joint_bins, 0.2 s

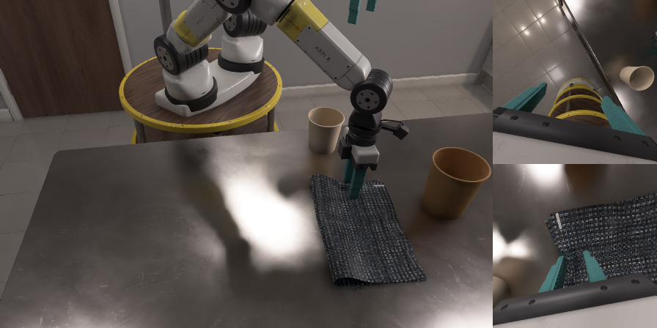R joints 10 42 10 85 -22 53 -31, 681 -206 914, 2 -2 -100, 66 -75 3, 35. L joints -19 3 -12 98 -9 80 8, 489 161 1195, 0 0 -100, 0 -100 0, 110. Camera 892 -911 1577, -46 61 -65, 80 60 -1

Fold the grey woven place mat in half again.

128 129 128 126 128 128 127 64 128 128 128 128 128 128 128 255
